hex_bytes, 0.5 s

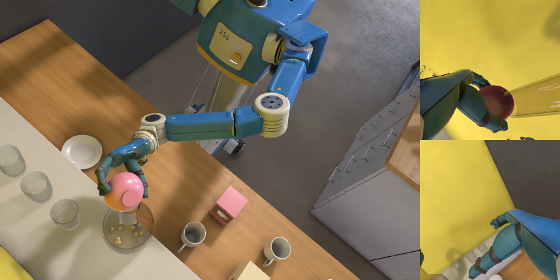R -176 671 824, 12 29 -95, -99 -8 -15, 96, tips 15 -12 123, 21 106 124, 4 106 125. L -31 710 237, 22 -17 -96, 88 46 12, 80, tips 14 1 124, 21 -95 126, 5 -92 125. Camera 1175, 20 86 47, 97 -22 0

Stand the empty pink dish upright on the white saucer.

8008008008008008000008008008008008008008008008008037FA7FB8237CD82051A80F7F6805800800800800800800
